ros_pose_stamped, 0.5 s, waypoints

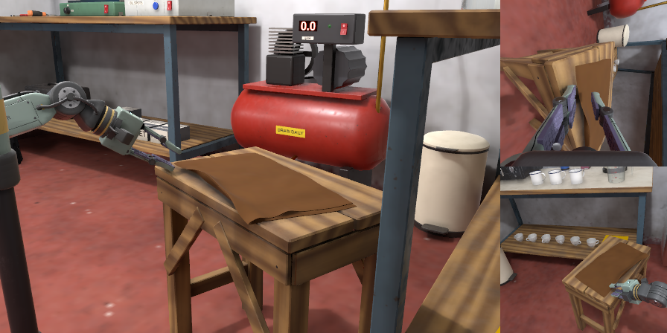R 532 -361 515, 19 -81 -56, 12 -54 83, 26. Camera -510 -348 808, 94 -18 -30, -19 -98 0
pose: {position: {x: 0.5320, y: -0.3605, z: 0.5148}, orientation: {x: 0.877, y: 0.099, z: 0.054, w: 0.468}}
gripper: {position: 0.0263}

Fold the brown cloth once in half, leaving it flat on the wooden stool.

pose: {position: {x: 0.5032, y: -0.3571, z: 0.5562}, orientation: {x: 0.939, y: 0.107, z: 0.037, w: 0.325}}
